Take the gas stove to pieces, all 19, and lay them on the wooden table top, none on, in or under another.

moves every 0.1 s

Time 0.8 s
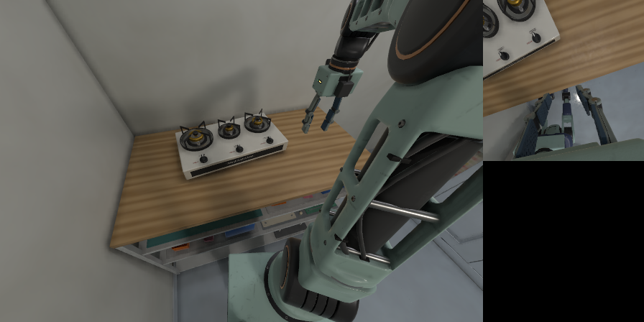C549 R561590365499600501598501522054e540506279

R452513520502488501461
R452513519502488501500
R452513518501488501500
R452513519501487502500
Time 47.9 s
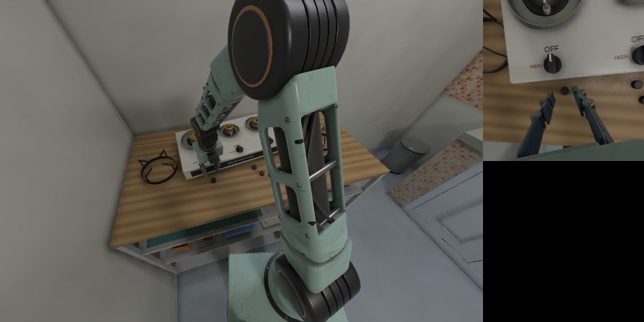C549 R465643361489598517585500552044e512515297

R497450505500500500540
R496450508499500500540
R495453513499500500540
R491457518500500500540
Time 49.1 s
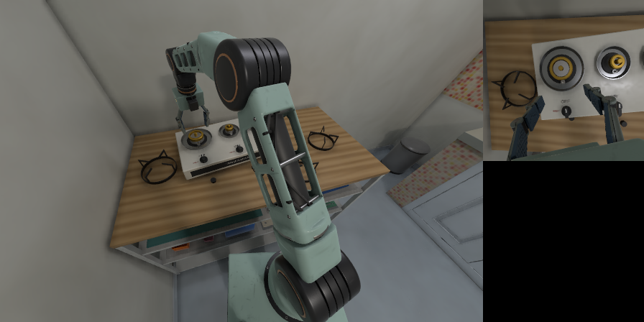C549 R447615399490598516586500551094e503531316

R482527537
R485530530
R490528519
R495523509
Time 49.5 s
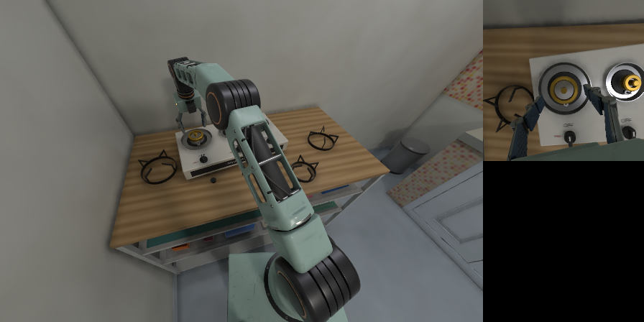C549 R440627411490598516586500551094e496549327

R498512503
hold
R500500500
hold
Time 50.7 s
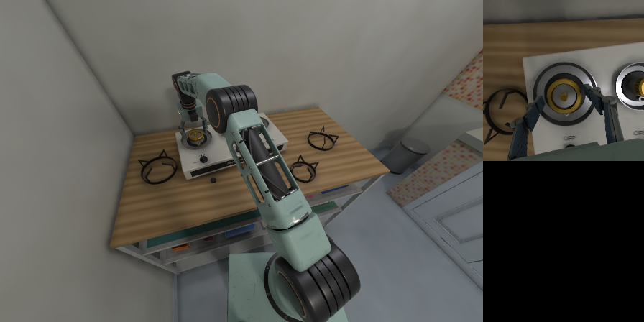C549 R440637412489598517586500551094e495552328

hold
R500500500500501500481
R500500500
hold
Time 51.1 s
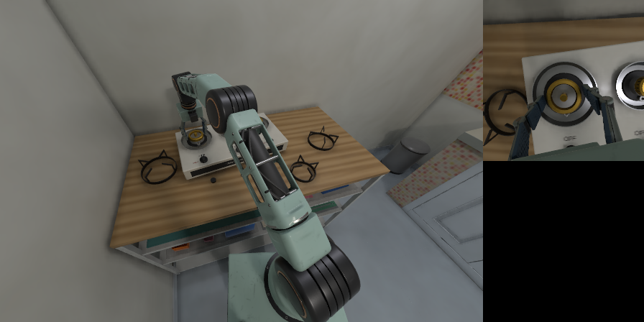C549 R440637412490598517587500550083e495552328

hold
R500499500
R500495500
R500490500
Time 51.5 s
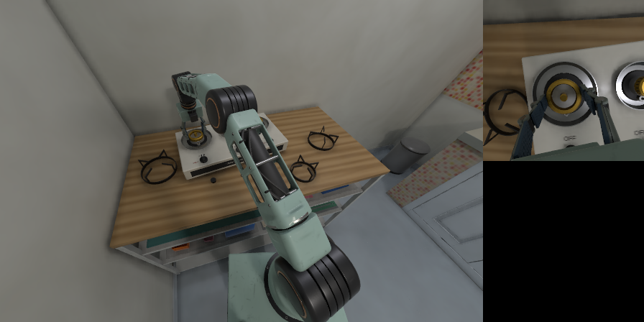C549 R440637412490598517587500550077e495552328

R500484500
R500481500
R500481500
R500484500
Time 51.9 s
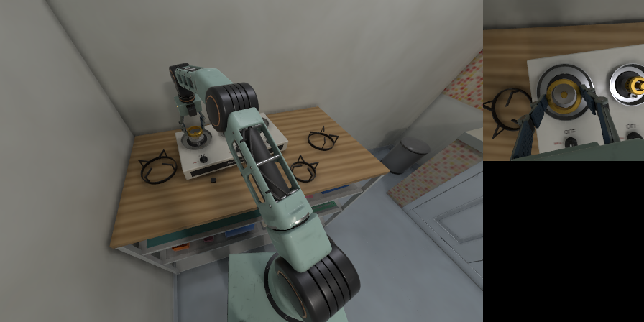C549 R440629412490598517587500550077e495550327

R500491499
hold
hold
hold
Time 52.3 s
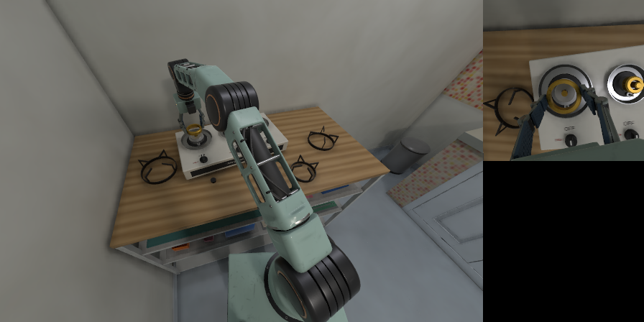C549 R440627412490598517587500550077e495550327

R509500494
R520500486500501500500
R530498478500502500500
R536499473500503500500
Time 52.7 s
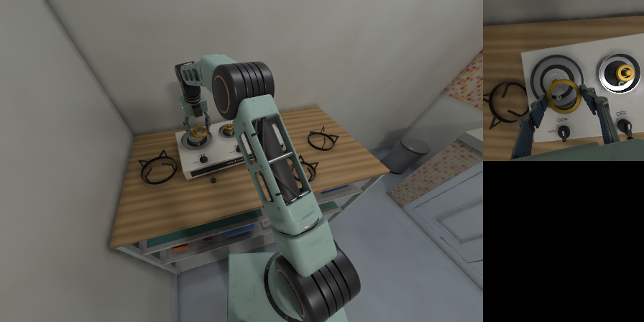C549 R449627405490598518588500548077e501539322

R540500470499504500500
R541501469499504499500
R542502469499504499500
R541503468499504500500
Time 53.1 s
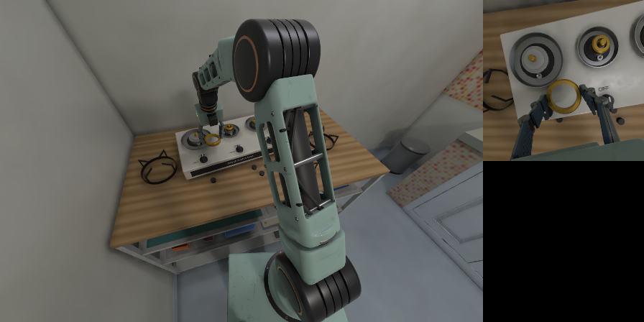C549 R468628392491598519590500543077e512524310

R542503469499504500500
R541504469499504499500
R540507469499504499500
R540511469499504499500
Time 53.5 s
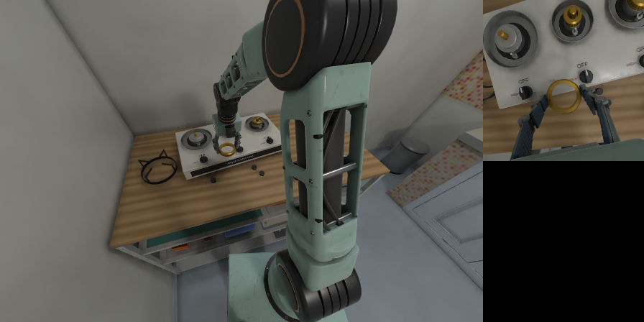C549 R486631378492598519593500537077e520514299

R536518473499503500500
R531527477499502500500
R525538482499502499500
R517543487
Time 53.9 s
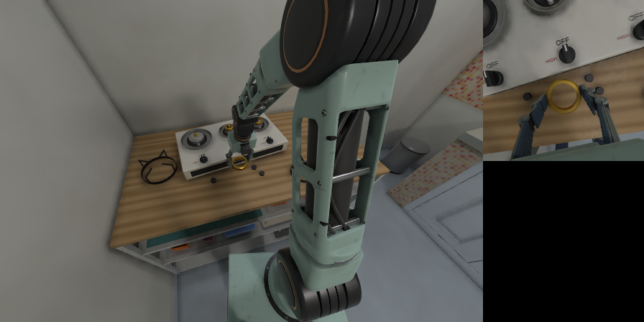C549 R498644369493598519594500534077e524512296

R510545492
R506542496
R503533497
R500524498500501500500
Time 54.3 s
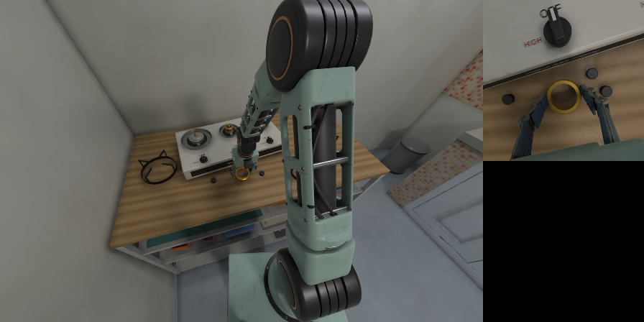C549 R501661367493598519594500534077e522519307

R500515499
R500509500500500500517
hold
R500500500
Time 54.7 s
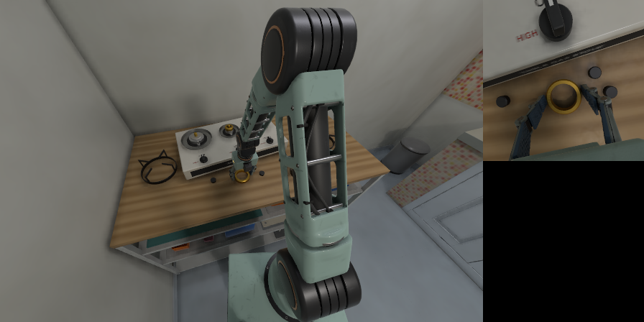C549 R500665367493598519594500533090e521521310

hold
hold
hold
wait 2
R500488500
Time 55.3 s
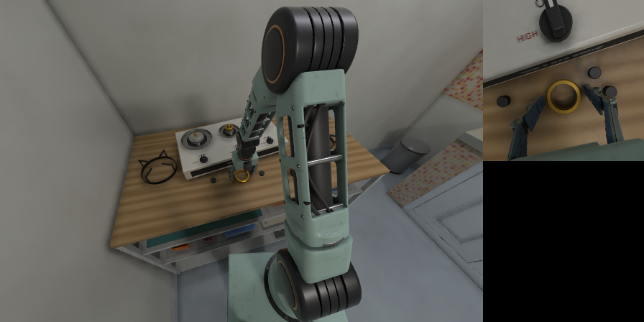C549 R501664367493598519594500533094e521521310

R500475501500500500468
R499464505
R497458511
R494456518
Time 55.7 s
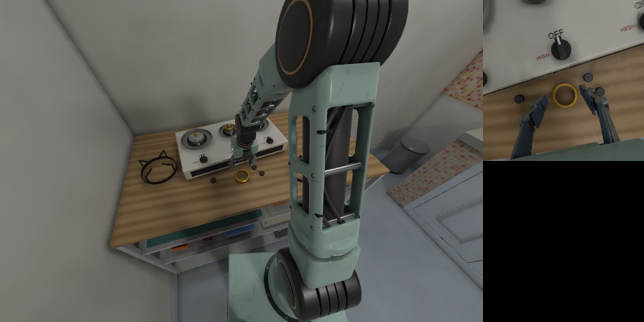C549 R500647371493598519594500533070e524515301

R493458524499501500500
R491463532
R489470538500501500500
R488478543500501499500
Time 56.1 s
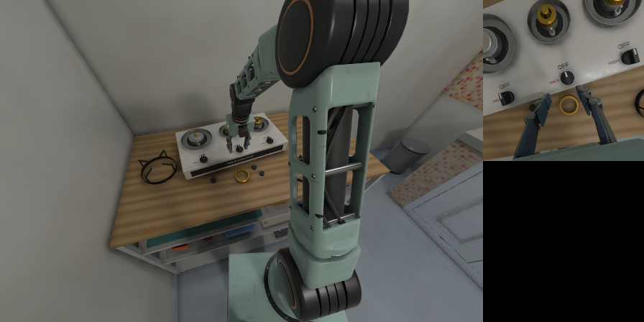C549 R495631385494598518595500532062e524515301

R487483547500502499500
R486489548500502500500
R486492549
R486495550500501500500
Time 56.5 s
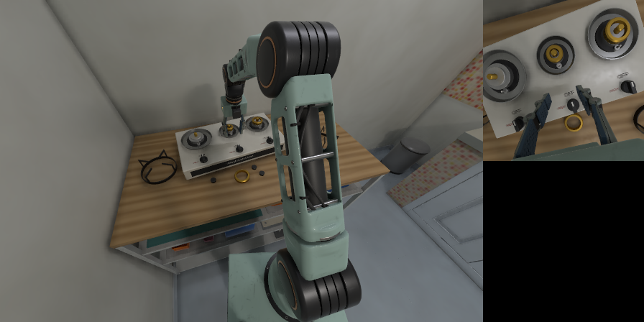C549 R489626407495598517595500530062e520525314

R485498549500502500500
R485501548
R487503543
R491507532
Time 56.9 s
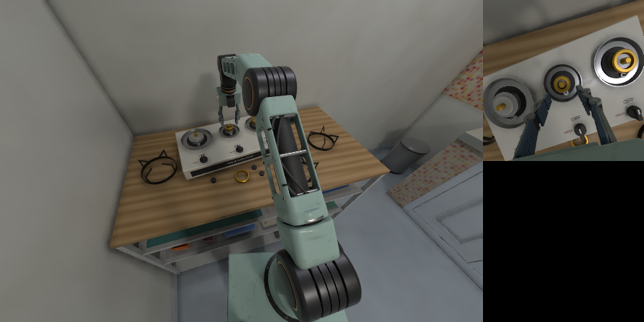C549 R483627426495599516596500528062e514543330

R494510520
R497507510502501500500
R499502504501501500500
hold
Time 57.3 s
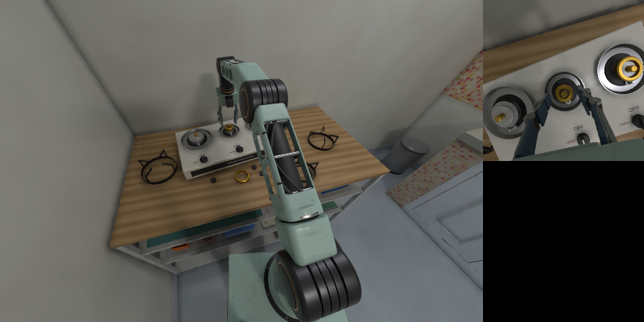C549 R482630430495598517596500527062e512551335

hold
R500507500
R500514500
R500515501
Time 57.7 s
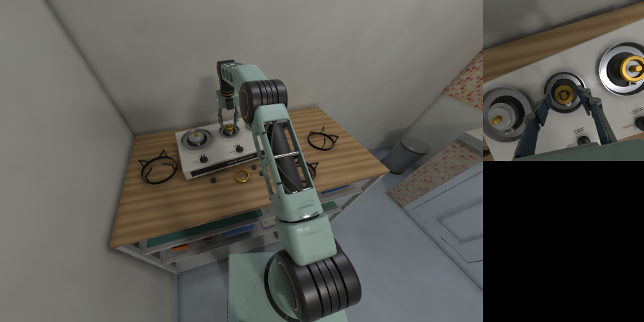C549 R482634430495598517596500527062e512551335

R500511500
R500507500
R500504500
hold
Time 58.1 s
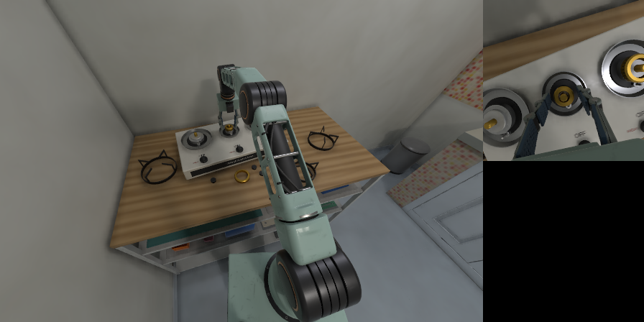C549 R482637430495598517596500527062e512552335

hold
R500500500
R500500500500500500481
hold
R500500500
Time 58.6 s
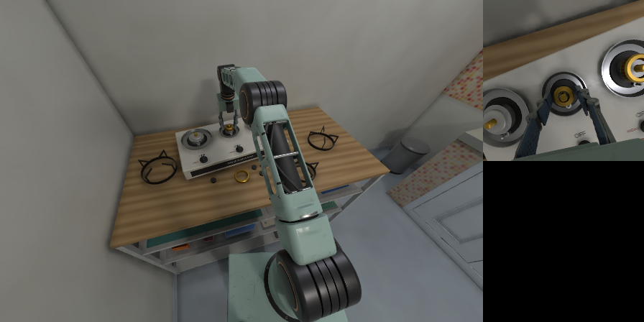C549 R482637430495598517596500527051e512552335

hold
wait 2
R500498500500500500497
R500494500
R500488500
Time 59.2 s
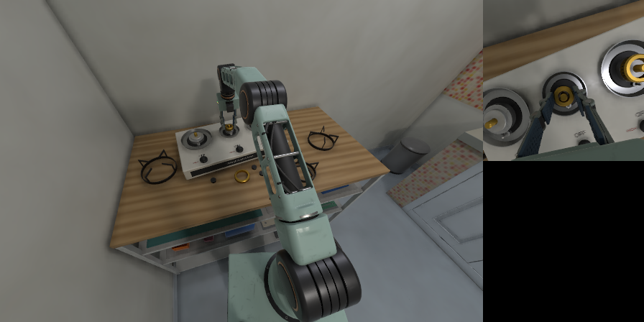C549 R482636430495598517596500527045e512552335

R500482500
R500480500
R500483500
R500488500
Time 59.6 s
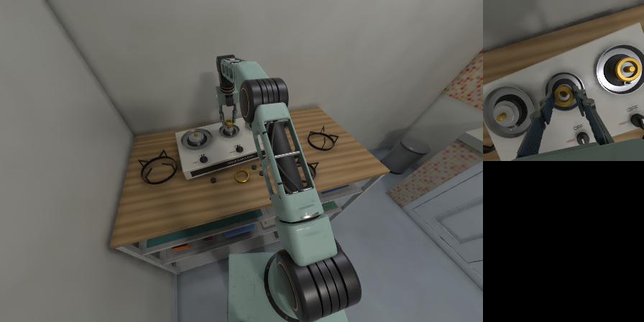C549 R482628430495598517596500527045e513550334

R500495500
hold
R500500500
hold
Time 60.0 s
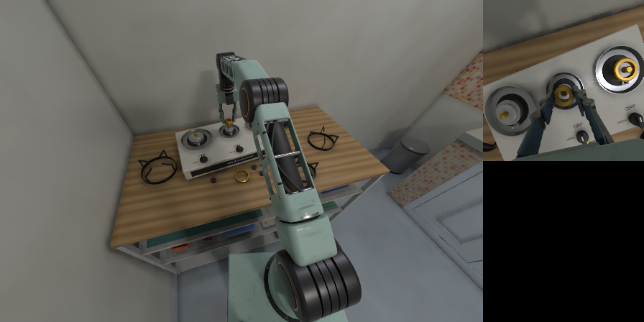C549 R482627430495598517596500527045e513550334

R506499497
R516499491500501500500
R528499484500503500500
R538498477500505500500
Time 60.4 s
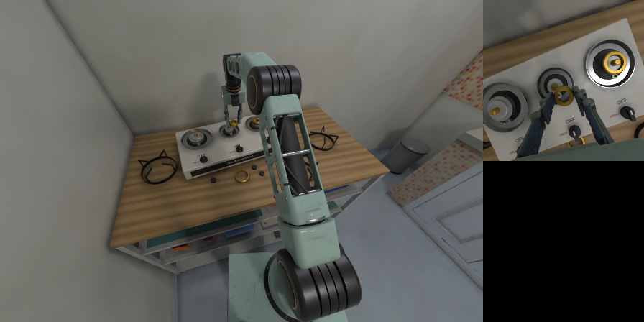C549 R491626425496598517597500525045e516543330

R544498474500506500500
R547499472500506500500
R546500472499506500500
R547500471499506500500
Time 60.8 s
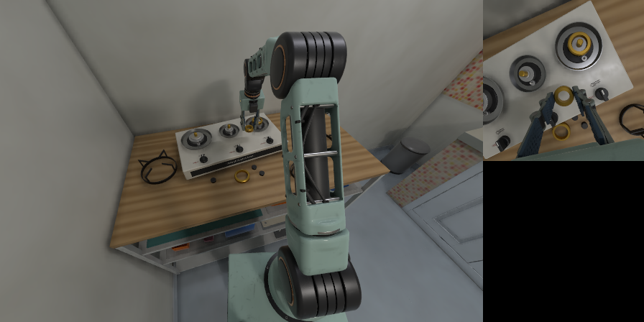C549 R512626413497598518599500515045e526528320

R547500472499506500500
R547501472499507500500
R546504473499507500500
R545507473499506500500
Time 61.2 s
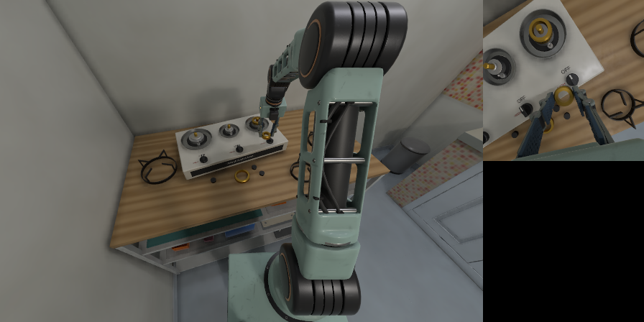C549 R532627401498598518600501505045e533520310

R539513476499505500500
R530521481499503499500
R523533486499502499500
R516544491500502500500
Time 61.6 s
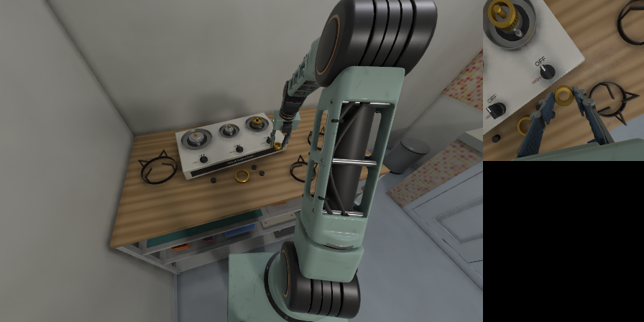C549 R545639393500598518600500501045e538519308

R511551494
R505550497
R502541499
R501531499
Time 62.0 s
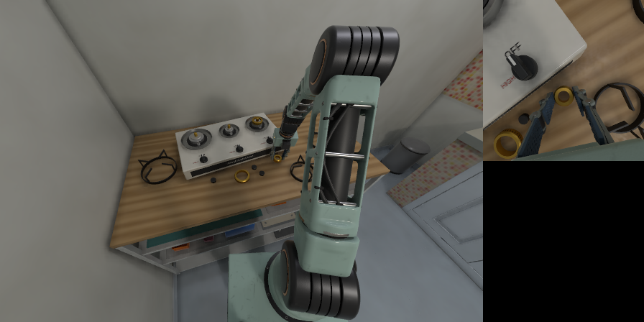C549 R547659392499598518600501500045e541526317

R500520500
R499513500
R499506500500500500517
R500501499
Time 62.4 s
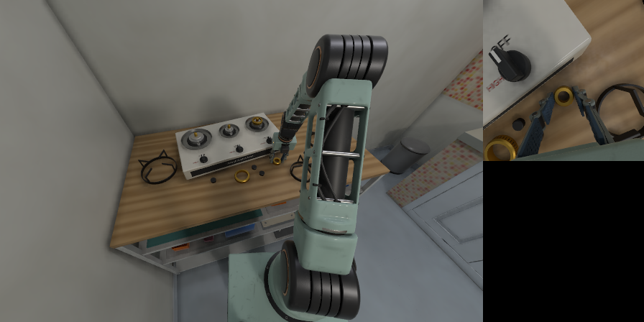C549 R547664392500598518600501500049e541529321

hold
R500499500
hold
hold
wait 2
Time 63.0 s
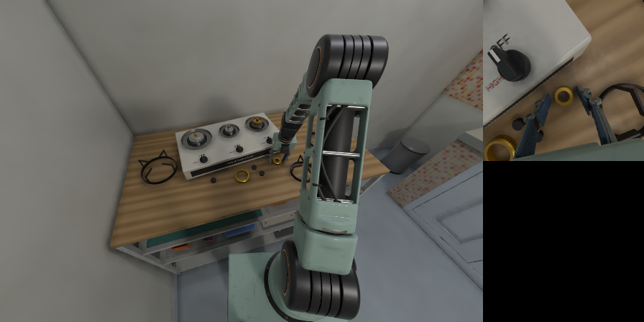C549 R547664392499598518600501500062e542529321

R500487500
R500473500
R500461500
R499453501
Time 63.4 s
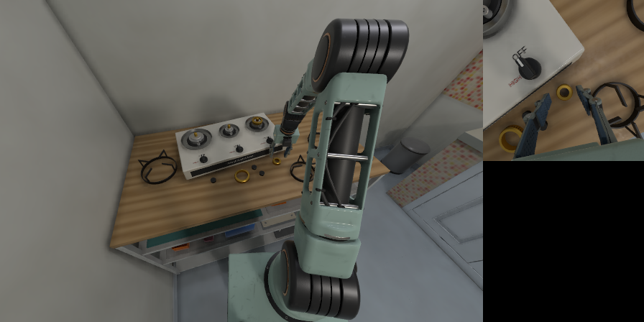C549 R547651392500598518600500500062e541524315

R499449503
R498448505500500500516
R497451508
R495458511500500500500
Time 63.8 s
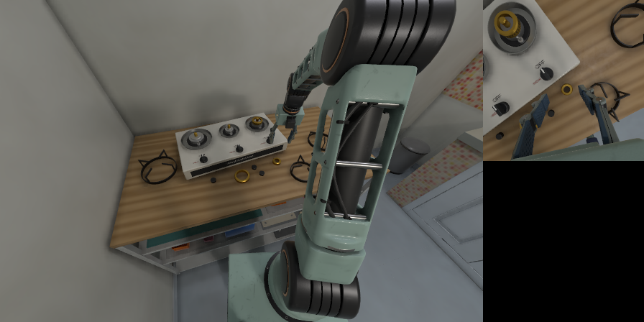C549 R546628395500598519600500500078e539517306

R493473517501500500500
R490487523
R485497533502499500500
R481502542504498500500
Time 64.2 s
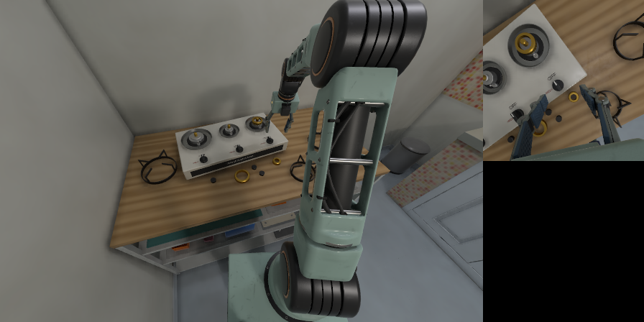C549 R540623407499598521600500501078e537519309

R478503547504498500500
R477503549504498500500
R477504550505498500500
R477505550506498500500
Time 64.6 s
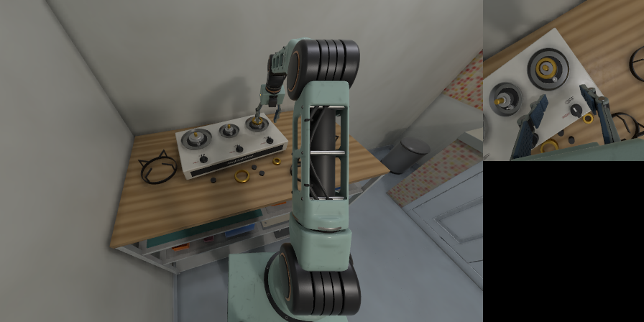C549 R530624428499597526600500504078e534531323

R478507547505499500500
R480508542504499500500
R486512532504499500500
R491514521
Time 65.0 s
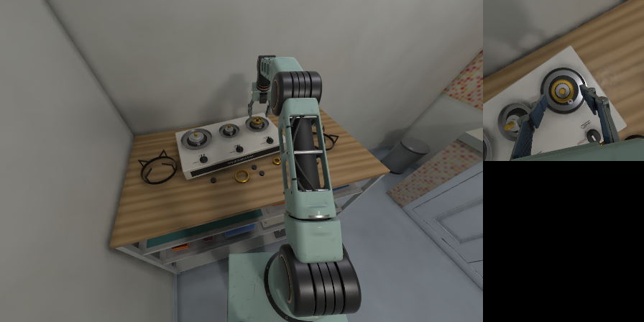C549 R523629444498595530600500506078e530547335

R496508510
R499502503
hold
hold
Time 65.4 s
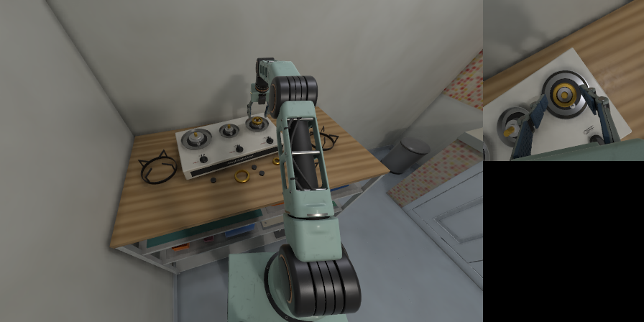C549 R522630446498595531600500506078e529550337

R500508500
R500515500
R500515500
R500511500
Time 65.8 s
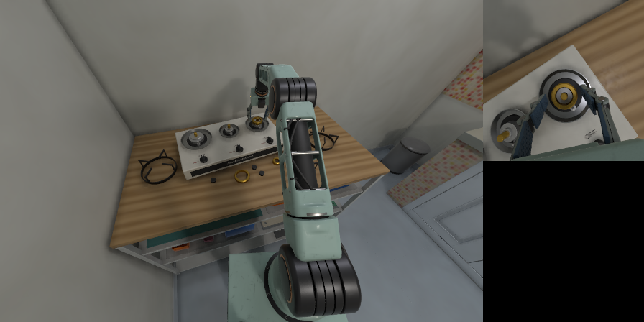C549 R522635446498595531600500506078e529551337

R500507499
R500505500
hold
hold
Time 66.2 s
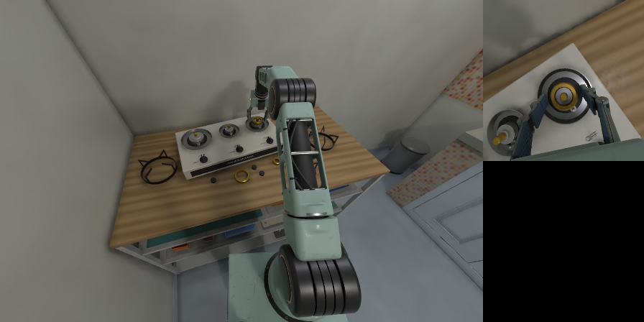C549 R522637446498595531600500506078e529552338

R500500500500500500480
hold
hold
hold
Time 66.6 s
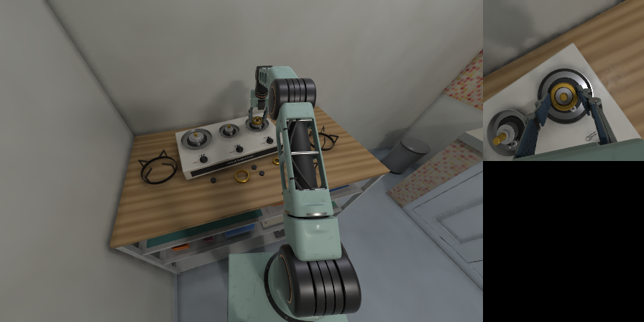C549 R522637446498595531600500506061e529552338

hold
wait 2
R500496500
R500491500
R500484500
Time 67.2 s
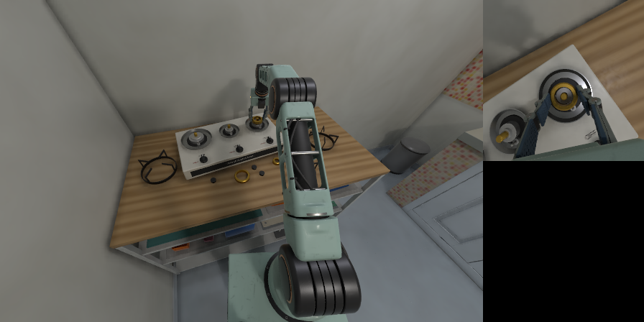C549 R522634445498595531600500506061e529551337

R500481500
R500480500
R500483500
R500491500
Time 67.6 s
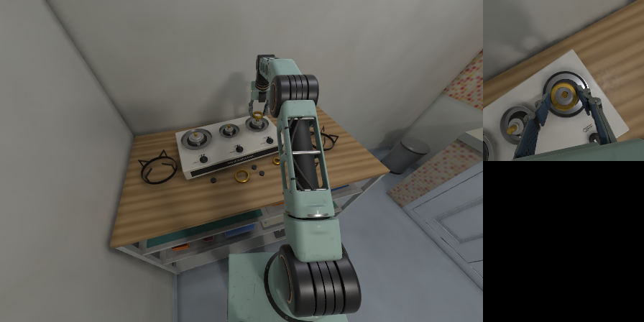C549 R522627446498595531600500506061e529549336

hold
hold
hold
hold
R500498487
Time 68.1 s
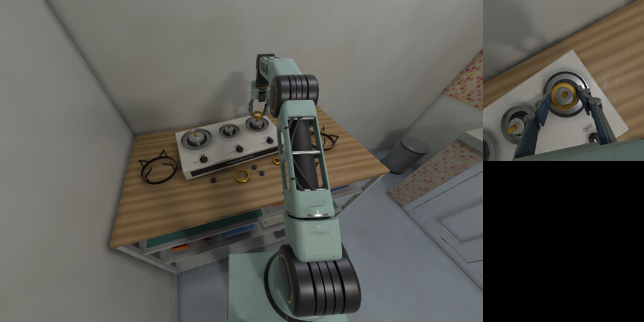C549 R522627445498595531600500506061e529549336

R500497474500499500500
R499495460
R499498452
R498502447499499500500
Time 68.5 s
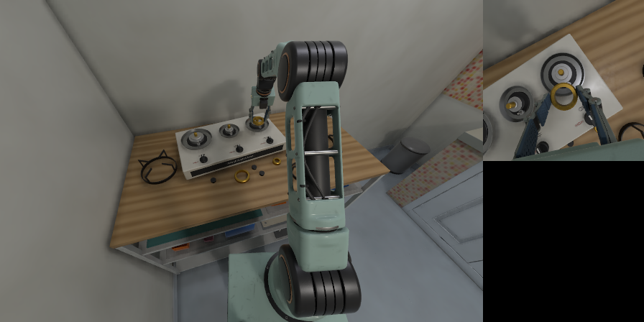C549 R522626427498594533600500507061e530532324

R498506446
R498510445498499500500
R499513446
R499515447499499500500
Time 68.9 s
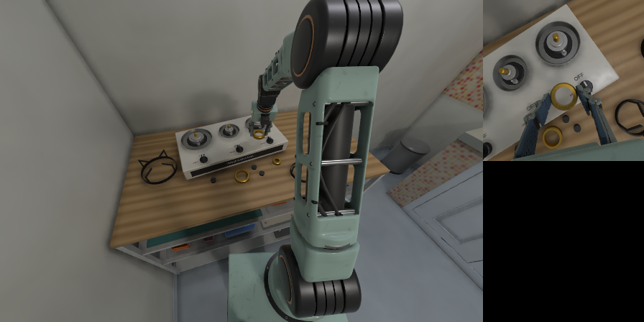C549 R521630403498595532600500508061e530519308

R499517447499499500500
R498517448499499500500
R498519449498499500500
R499521450
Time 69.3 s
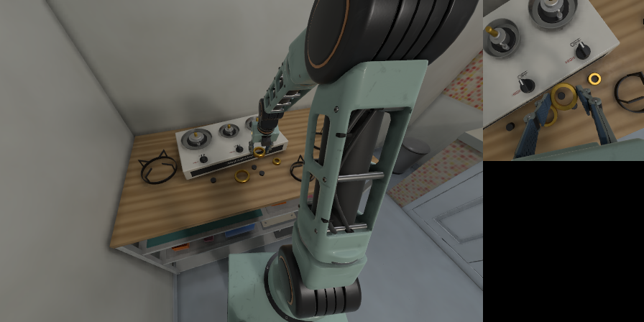C549 R521638381497595532600500510061e530512296

R499523451499499500500
R498525451
R498528454499499500500
R499532461
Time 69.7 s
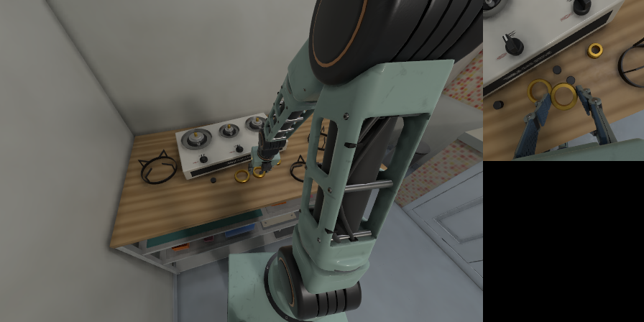C549 R520650360497595532599500511061e529509290

R499534468
R499530482
R500524493
R500516498
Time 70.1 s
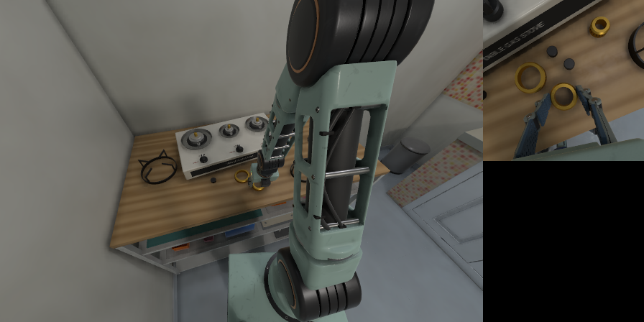C549 R520663353497595531599500511061e526513299

R500510499500500500517
R500503500
R500500500
R500498500
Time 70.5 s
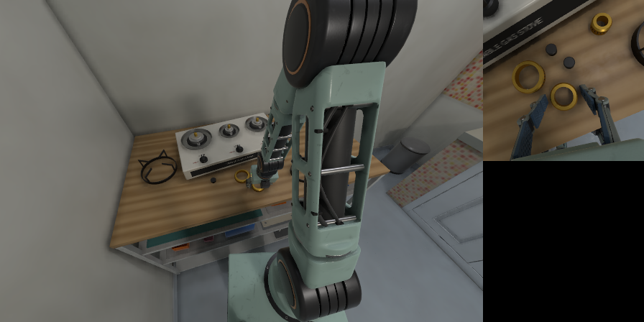C549 R520664353497595531599500511079e525515301

hold
hold
hold
R499489501
R497476503500499500516
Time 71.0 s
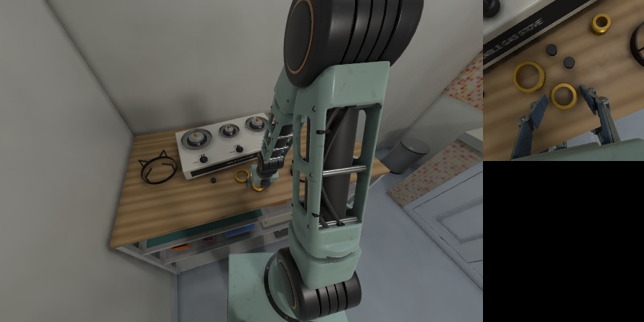C549 R520662353497595531599500511079e526513298

R489467508500498500500
R480464515499498500500
R472465521498497500500
R468466525499496500500
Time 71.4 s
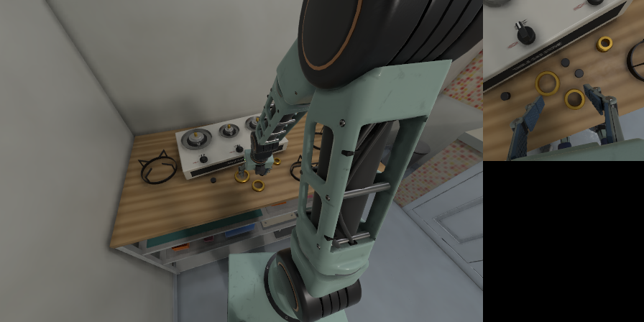C549 R512647359496595530599500515095e526509287

R465471527499495500500
R463478528498494499500
R460483530498494499500
R459486531499494500500
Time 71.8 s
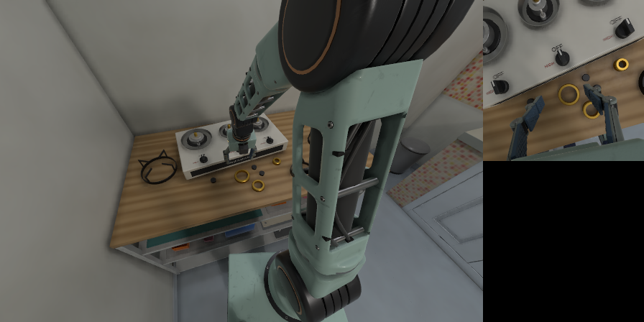C549 R495636371495596527597499523094e521510290

R459489532499493500500
R458492532499492500500
R457493532499493500500
R458495531498493500500
